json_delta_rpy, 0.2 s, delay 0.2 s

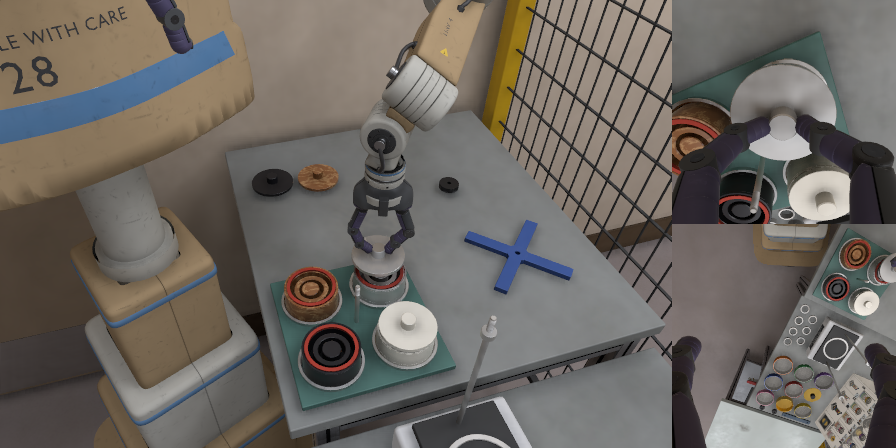R 282 -35 573, 0 0 -100, 0 100 0, 126, tips 0 -74 146, 0 74 147. L 227 327 106, -1 0 -100, 67 74 0, 17, tips 0 16 146, 0 -18 147. Base. Camera 660 -111 740, -57 45 -69, 63 78 -1

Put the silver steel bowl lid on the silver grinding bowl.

{"left": {"position": {"x": 1.6, "y": -0.3, "z": -5.9}, "grip": 0.02}}
